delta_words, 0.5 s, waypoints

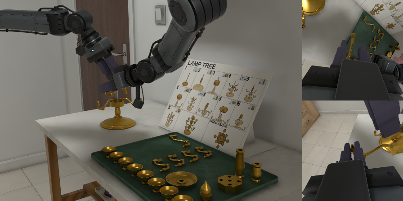R -158 238 1117, -74 37 56, 60 0 80, 11. L -135 203 1185, 49 87 7, 74 -37 -55, 29. Base. Camera 450, -1 25 97, 100 2 0

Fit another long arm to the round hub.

R right 0 tipaway 0 close 11 L right 24 down 43 away 3 cw 1 tipright 1 B500500500
